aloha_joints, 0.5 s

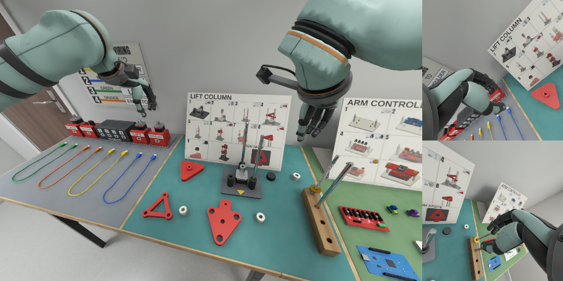R joints 140 54 -95 104 -129 128 -107, 490 -123 277, 1 1 -100, 66 -75 0, 26, tips 13 20 104, 20 59 106, 6 58 105. L joints 106 88 -62 105 119 -102 79, 532 303 291, 0 0 -100, -100 -7 0, 33, tips 13 -17 105, 20 -62 106, 5 -62 106. Torso joints 185. Base. Camera 191 21 464, 77 20 -60, 22 -97 -5
[1.853, 1.540, -1.080, 1.829, 2.071, -1.783, 1.373, 0.41, 0.013, -0.017, 0.105, 0.020, -0.062, 0.106, 0.005, -0.062, 0.106, 2.437, 0.950, -1.662, 1.810, -2.248, 2.240, -1.873, 0.32, 0.013, 0.020, 0.104, 0.020, 0.059, 0.106, 0.006, 0.058, 0.105, 0.185, 0.000, 0.000, 0.000]

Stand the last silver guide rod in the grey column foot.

[1.851, 1.541, -1.080, 1.826, 2.070, -1.781, 1.368, 0.40, 0.013, -0.017, 0.105, 0.020, -0.062, 0.106, 0.005, -0.062, 0.106, 2.417, 1.345, -1.660, 2.092, -2.246, 2.047, -2.090, 0.31, 0.013, 0.021, 0.105, 0.020, 0.058, 0.106, 0.006, 0.058, 0.105, 0.184, 0.000, 0.000, 0.000]
